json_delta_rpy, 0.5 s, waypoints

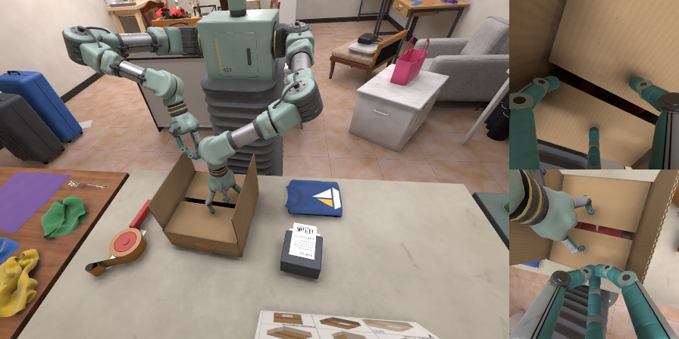R 442 -71 1046, 27 29 -92, -25 -90 -35, 0, tips 0 -4 146, 5 4 147, -5 4 146. L 515 39 910, 0 -1 -100, 87 -50 0, 111, tips 0 63 146, 55 -32 147, -55 -32 147. Base. Camera 965 300 1561, -67 -21 -71, -23 97 -7

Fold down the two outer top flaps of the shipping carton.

{"right": {"position": {"x": 28.8, "y": -33.0, "z": 11.5}, "rotation": {"roll": 7.3, "pitch": 2.0, "yaw": 6.8}, "grip": 0.28, "thumb": {"thumb_x": 0.0, "thumb_y": 26.9, "thumb_z": -19.7}, "index": {"index_x": -32.1, "index_y": -20.0, "index_z": -30.7}, "middle": {"middle_x": 31.2, "middle_y": -18.9, "middle_z": -29.5}}, "left": {"position": {"x": 0.2, "y": 0.5, "z": -3.4}, "rotation": {"roll": 0.4, "pitch": -0.1, "yaw": -0.1}, "thumb": {"thumb_x": 0.0, "thumb_y": 0.3, "thumb_z": 0.4}, "index": {"index_x": -0.3, "index_y": -0.5, "index_z": -0.2}, "middle": {"middle_x": -0.4, "middle_y": -0.1, "middle_z": 0.4}}, "base": {"forward": 0.1, "left": -0.1, "turn_left": 0.0}}
